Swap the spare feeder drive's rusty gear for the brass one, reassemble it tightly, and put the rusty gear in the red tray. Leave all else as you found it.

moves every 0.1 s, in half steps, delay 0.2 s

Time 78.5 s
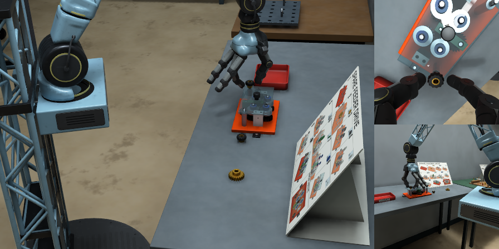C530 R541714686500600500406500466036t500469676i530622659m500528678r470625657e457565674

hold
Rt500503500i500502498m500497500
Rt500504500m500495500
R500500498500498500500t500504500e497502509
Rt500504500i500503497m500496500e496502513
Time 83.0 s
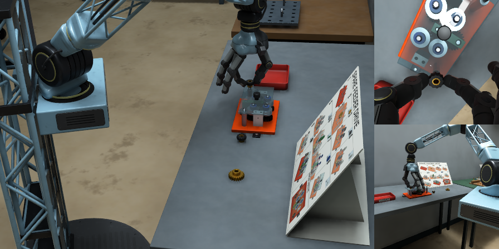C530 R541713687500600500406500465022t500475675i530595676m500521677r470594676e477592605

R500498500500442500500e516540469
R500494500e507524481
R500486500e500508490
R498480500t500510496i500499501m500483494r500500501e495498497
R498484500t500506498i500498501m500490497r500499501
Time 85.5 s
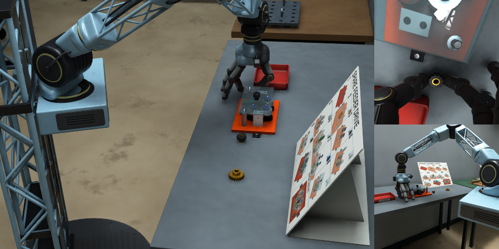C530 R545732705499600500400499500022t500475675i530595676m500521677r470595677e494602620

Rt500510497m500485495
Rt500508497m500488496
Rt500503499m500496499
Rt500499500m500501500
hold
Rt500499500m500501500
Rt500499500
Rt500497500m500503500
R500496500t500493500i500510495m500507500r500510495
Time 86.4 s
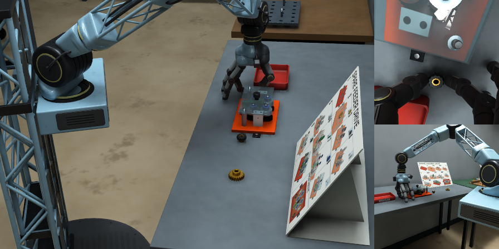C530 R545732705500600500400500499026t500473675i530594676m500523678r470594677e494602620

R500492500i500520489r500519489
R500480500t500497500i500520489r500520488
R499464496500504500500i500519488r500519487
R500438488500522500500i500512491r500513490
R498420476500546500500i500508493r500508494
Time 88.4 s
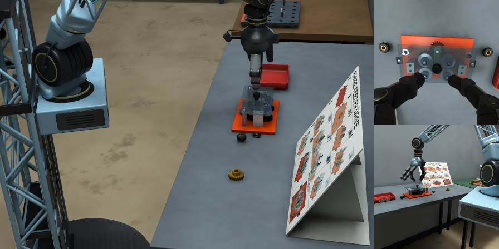C530 R544703667500600500521500598040t500467675i530625657m500530678r470624657e457569624

R498532502t500503500i500499501m500494499r500499501
R498544502t500501500i500500499m500499500r500501500
R498544502t500502500i500499500m500497500
R498536500t500507498i500496504m500489497r500496504
R500526500t500501500i500501499m500501500r500499500
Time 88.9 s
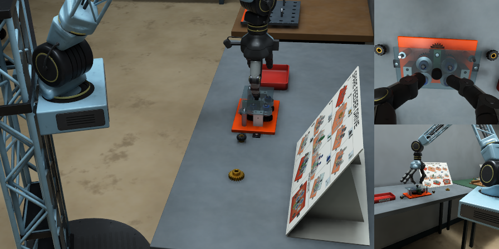C530 R544709667499600499521501598035t500468675i530624658m500527677r470624657e461572623

Rr500501499
hold
R500500500i500503497m500503501
Ri500503497
Rt500500501i500505495m500499501
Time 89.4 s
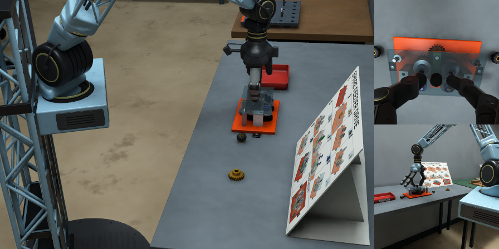C530 R544714667499600499521501598035t500470675i530620662m500528678r470625657e464574623

Rt500504500m500495500
Rt500508500m500492500
Rt500511500m500490500
Rt500505500m500497500
Rt500508498i500504496m500487496r500498502
Rt500517492i500501499m500471486r500495505
Rt500528486i500498502m500457475r500493506
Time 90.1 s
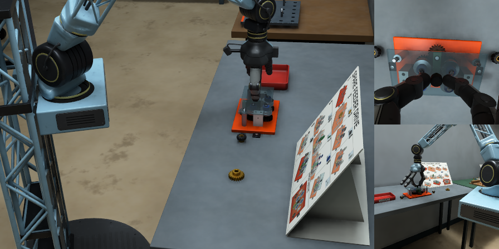C530 R544714667499600499521501598019t500478676i530619662m500520678r470625657e464574623

R500496500t500530484i500495504m500456473r500492507
R500488500t500530485i500495504m500456473r500492506
R500476500i500494504r500492506
R500464500i500495503r500492506
R504456497i500497502r500492505
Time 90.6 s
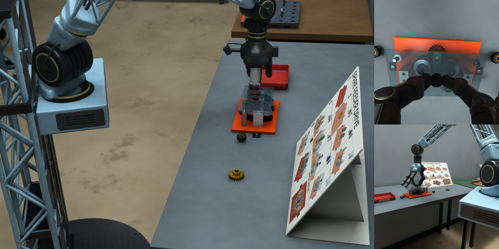C530 R544714667499600499521501598014t500480674i530615666m500517677r470617664e464573623

R523462494r500495503
R547474491
R575498484r500496502
R592516480e567554477
R598536477
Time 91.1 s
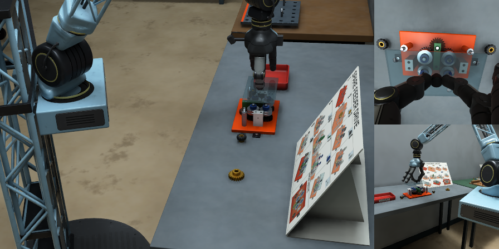C530 R547705666500600499521501598014t500480674i530605672m500517677r470606671e462572623

R594552477r500496502
R578570484
R563580486
R539576492r500497501
R517562495
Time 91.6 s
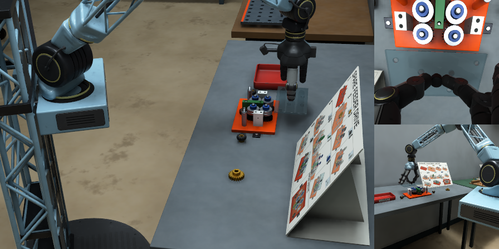C530 R573715661498600500521501598014t500480674i530606672m500517677r470600674e482589619

R504542499r500497501
R500524500r500497501
R500510500
hold
hold
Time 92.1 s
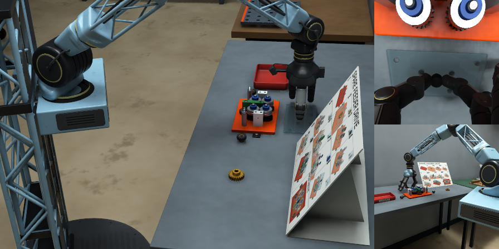C530 R578730660499600500521501598014t500480674i530606672m500517677r470596676e490598619

Rt500515494i500501499m500476489
Rt500499500i500501500m500499500
Ri500501500m500500501
Rm500500499
Rt500500499m500500499
Rt500499500m500500499
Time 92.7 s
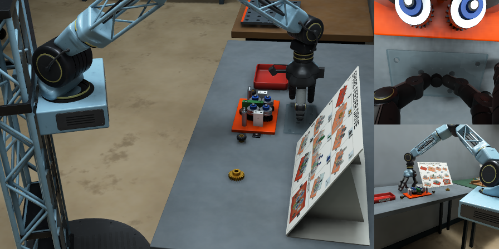C530 R578730660499600500521500598017t500478675i530605672m500519678r470595676e490598619

R500498500t500495500i500502499m500504500r500502499
R500494500t500489501i500508494m500510501r500515492
R500482500t500486501i500515489m500514501r500520489
R498468500500502500500t500486501m500513501r500520488e487486494
R486450502500514500500t500487500i500511492m500512500r500515490
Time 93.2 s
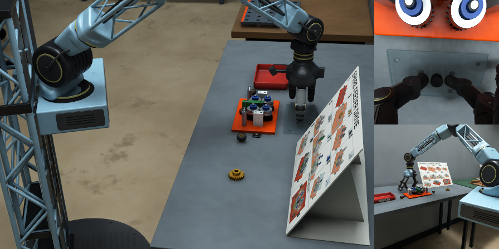C530 R578729660499600499521501598031t500472675i530609670m500526678r470603672e490598620

R473440506502532500500t500488500i500507494m500511500r500510492
R455442511502558500500t500488500m500511500r500506495
R441454513502580500500t500490500m500509500r500504496
R437468514500590500500m500506500
R439474513500590500500t500497500i500501499e448446544
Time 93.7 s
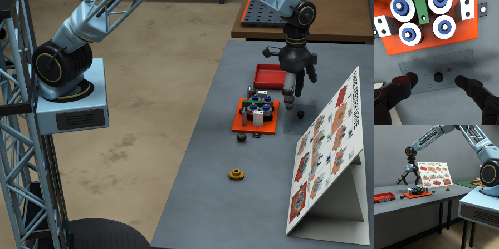C530 R571716661500600500551500586068t500453676i530624658m500544678r470622660e482588622

R442480515502590500500r500504496
R439484511502590500500
R435486514502588500500
R430488517500580500500
R431492515500564500500
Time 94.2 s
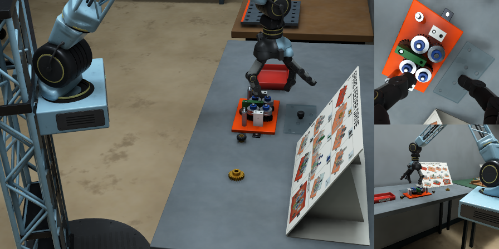C530 R555710665502600500598498519076t500449676i530623658m500548678r470621660e467572635

R447500512500536500500
R469506507500514502500
R486506500i500502498
hold
hold
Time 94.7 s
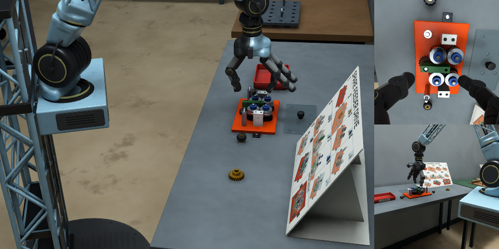C530 R541710667502600499598498479076t500449676i530623658m500548678r470621660e456564644

R500500500500500500500
R500500500
R500504502
R502518502
R502534502
R502544502
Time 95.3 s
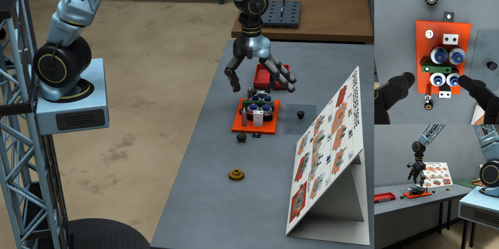C530 R541710668502600499598498479076t500449676i530623659m500548678r470621660e456564644

R500544500
R500534498
R500522500
hold
R500502500
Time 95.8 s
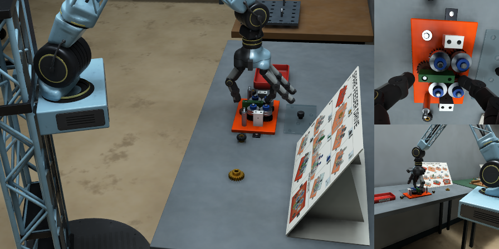C530 R541720668501600499598499479076t500449676i530623659m500548678r470621660e463568644

hold
hold
Rt500503500i500502498m500498500r500503497
Rt500506500m500494500
Rt500509500m500491500
Rt500511500m500489500
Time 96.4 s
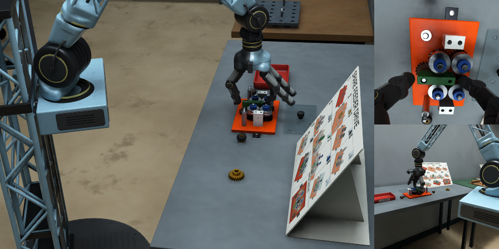C530 R541721668502600499598498479075t500450676i530623659m500548678r470621660e464569644

Rt500504500i500502498m500495499
Rt500509499i500499501m500485497r500501499
Rt500515497i500495504m500475494r500497503
Rt500517496i500492506m500473493r500493505
R498498500t500519496i500492506m500472493r500493506
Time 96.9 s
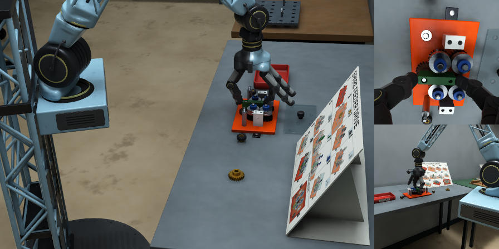C530 R541721668502600499598498479063t500456676i530621660m500542678r470620661e464569644

R500490500t500519496i500492506r500492505e495496491
R500480500i500492505r500492505
R500476500i500493505r500492505
R500472502i500495503r500492505
R500468500i500496502r500492504
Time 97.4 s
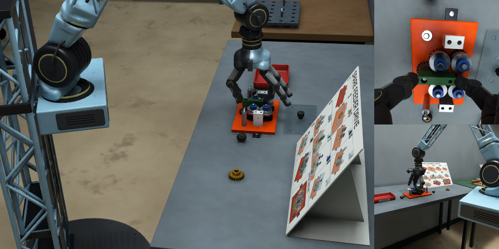C530 R541720668502600499598498479061t500457676i530611668m500541678r470610668e463568643

R501462496i500499500
R504456485500506500500i500498501r500496502
R509458468500520500500i500496502r500496502
R517474441500544500500
R524492419502566502500
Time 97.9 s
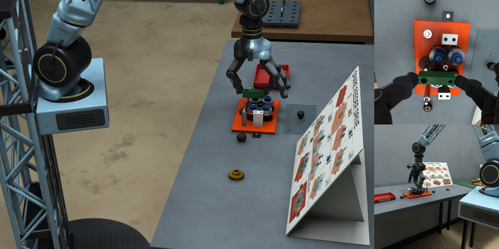C530 R542710667502600499597498478061t500457676i530604672m500541678r470599675e456564644

R527508413502588500500i500497501r500498500
R523520415500602500500
R523524424498606500500i500497501e531516501
R521530428498606500500i500497501e535520501
R523536424498606498500e539522502
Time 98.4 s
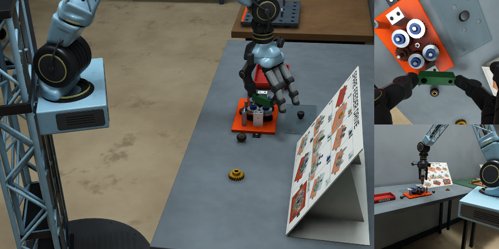C530 R547709647501600499563499422061t500457676i530598675m500541678r470594676e458565643

R521544426498602498500
R521552428500590500500
R519560436500572500500
R511558456498542498500
R505548479498518498500
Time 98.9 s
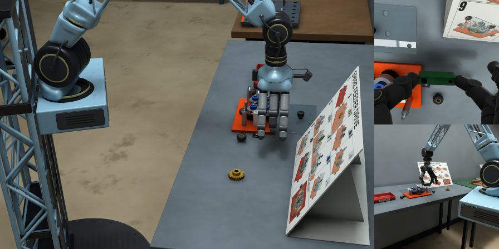C530 R553719628498600498474498404061t500457676i530595676m500541678r470594676e469572642

R501532494
R500518498
R500508502
hold
hold
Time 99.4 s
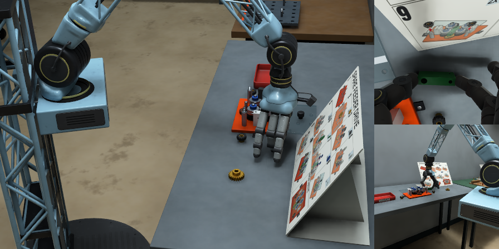C530 R555730621498600498454498411060t500457676i530595676m500541678r470594676e477578641

Rt500516497m500474494
Rt500507499m500488498
Rt500499500m500500501
Rm500501500
Rt500499500
hold
R498496500t500498500i500502499m500501500r500502499
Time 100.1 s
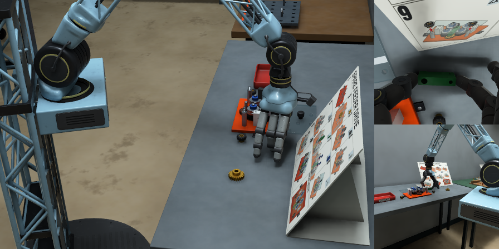C530 R555731621499600498454497411064t500456675i530595676m500543678r470594676e477578641

R500492500t500494500i500507497m500505500r500507497
R500480500t500490500i500518490m500508500r500515492
R499466504t500493500i500520488m500506500r500521488
R495448517i500517488r500519488
R487436536502498502500t500499500i500512491r500514490e459470512
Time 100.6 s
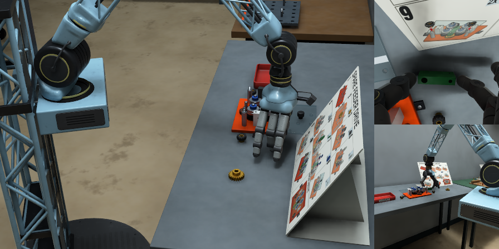C530 R555729621498600498455497411074t500451675i530603672m500548678r470601673e476578641

R477440562505494505500i500508493r500508493
R470452580505490507500i500505496r500505496
R466466594505490507500
R467476600505492505500i500502499r500501499
R464486597505494505500
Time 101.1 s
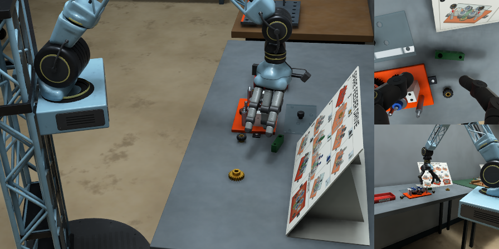C530 R550715633496600500458498409080t500447675i530623658m500551678r470623658e466570646

R468492592r500501499
R474500571r500504496
R485504545
R493506519
Rr500504496
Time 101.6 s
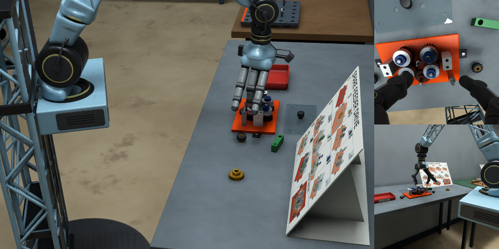C530 R542711657493600502462499407080t500447675i530625657m500551678r470622660e460565655

hold
hold
R500502498t500504500m500496500r500503497
R500506500t500507500m500493500
R500508500t500510500m500490500
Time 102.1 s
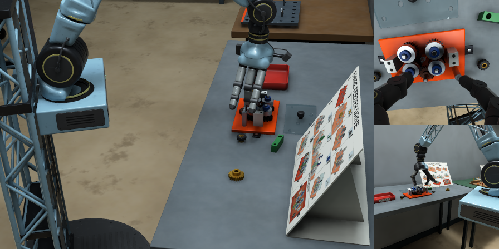C530 R541712660493600503462500407080t500447675i530625657m500551678r470622660e460565656

R500508498t500512500m500489500e505504491
R500508498t500512500m500489500
R500508498t500511500m500489500
R500508502t500504500i500499501m500493499r500503497
R502506500t500500501i500500499m500499500r500504497
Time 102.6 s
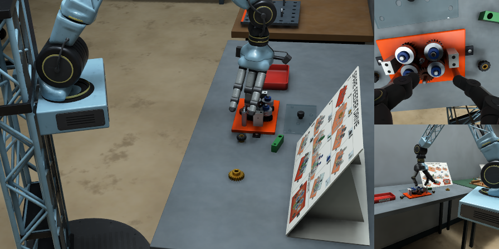C530 R541714659493600503462500407055t500460676i530625657m500538678r470621660e461566655

R502506498t500502500m500499500
R500508498t500504499i500499500m500495499r500503497
R500508500t500511497i500499501m500484496r500498502
R500508500t500502500i500505496m500500501r500501499
R500512500i500503497m500505502
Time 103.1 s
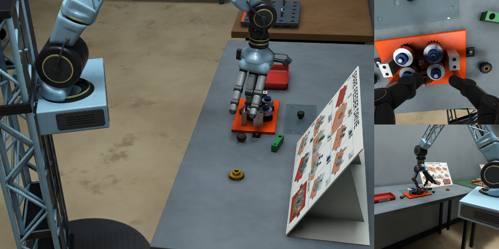C530 R541716659493600503462500407042t500465676i530620661m500531678r470624658e462567654

R498518500i500505496
R500526500m500503500r500503497
R500534500
R500530500
R500522500
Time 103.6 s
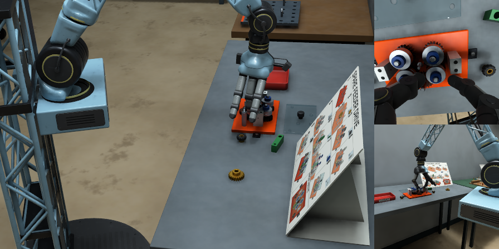C530 R541720659493600503462500407039t500468676i530624658m500530678r470622660e465568654

R500512500
hold
Rt500497501
hold
Rt500496502
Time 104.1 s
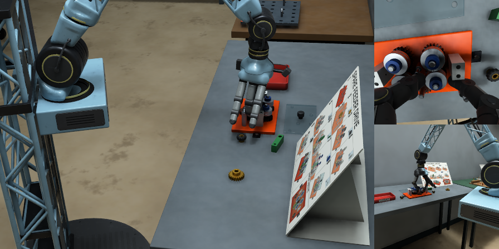C530 R541724659493600503463500407038t500469675i530624657m500530678r470622659e467570654

Rm500501501
Rt500495502
hold
Rt500498501m500497500r500503497
Rt500499500m500494499
hold
Rm500494499r500503497
R500506500t500501500m500497499
Rt500508498i500496503m500487496r500501499
Rt500514496i500493506m500478492r500497502
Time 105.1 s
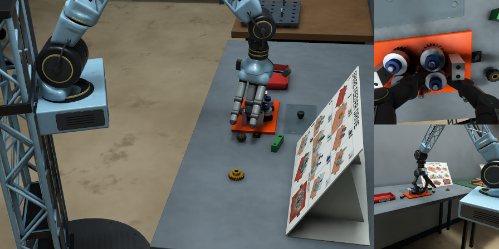C530 R541724659493600503463500407036t500469675i530624657m500528678r470621660e467570654

Rt500517495i500493506m500474490r500494505
R500500500i500492506m500475491r500493505
R500488500i500492506r500495504
R500474498i500492506r500496503
R500462498i500492505r500494504
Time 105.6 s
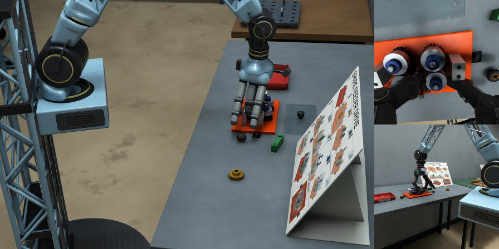C530 R541724659493600503463500407032t500470675i530615665m500526677r470612667e467570654

R500454500i500492505r500497502
R500444500i500493504
R507440507500496500500i500493504r500499501
R522442523500486500500
R539454543500466502500i500495502r500499500
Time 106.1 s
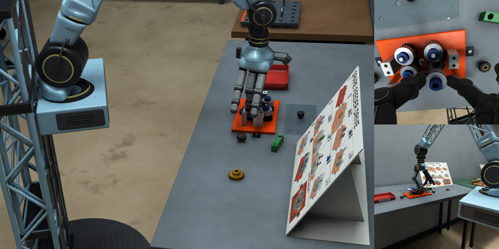C530 R541712659493600503463500407032t500470675i530604672m500526677r470608670e461566655

R554470561500442502500e529516504
R564488571500420500500i500497501r500502498e547526503
R566504575500406500500i500497501e556534506
R564516573500396500500e559540505
R561526567500394498500e561544501
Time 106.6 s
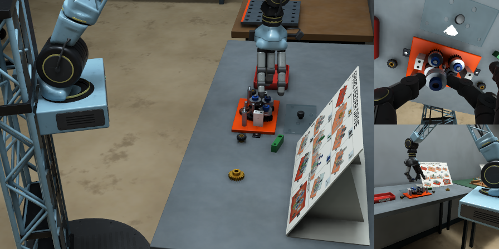C530 R554704673492600499512500401032t500470675i530597675m500526677r470602674e464568657

R556538562502394498500
R552552561502396500500
R547566555500406500500
R537580543500422498500
R525580529502446498500
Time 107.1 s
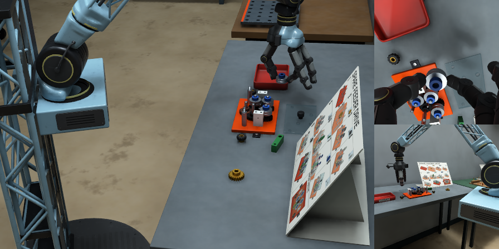C530 R569714691495600493589501454032t500470675i530595676m500526677r470601674e481580657

R510568515502470498500
R503550506502488498500e524526496
R500532500
R499518496
hold
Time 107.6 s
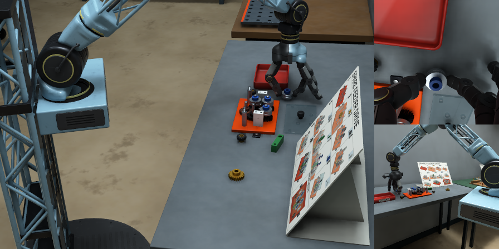C530 R574731697498600493599501488032t500470675i530595676m500526677r470601674e493592658

hold
R498506500t500509498m500486496r500504498
Rt500501500m500499500r500501500
Rt500499500m500501500
Rt500499500
Rt500499500
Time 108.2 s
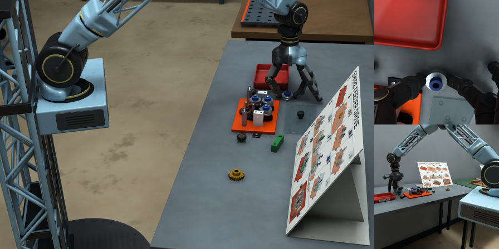C530 R574732696499600493599501488033t500470675i530595676m500527678r470603673e494593658

R500504500t500498500m500501500
R498502500t500494500i500505498m500506500r500506497
R498498498t500492501i500515492m500508501r500508495
R498484498t500491501i500517491m500508501r500513492
R498468498500498500500t500496501i500516490m500504501r500516488
